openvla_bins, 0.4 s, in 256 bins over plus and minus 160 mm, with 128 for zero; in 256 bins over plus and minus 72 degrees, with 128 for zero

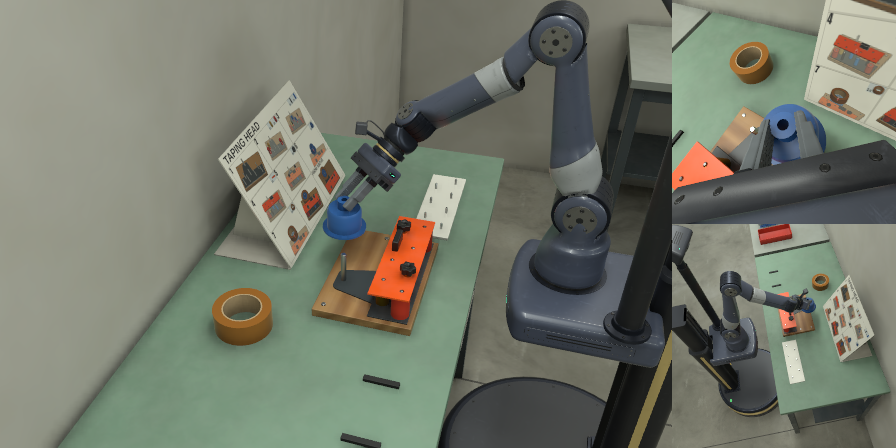R 20 -51 1487, -66 74 12, -45 -52 73, 27. Base. Camera 997, -1 -81 -58

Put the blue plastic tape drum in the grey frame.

128 133 121 128 128 128 0 128 128 128
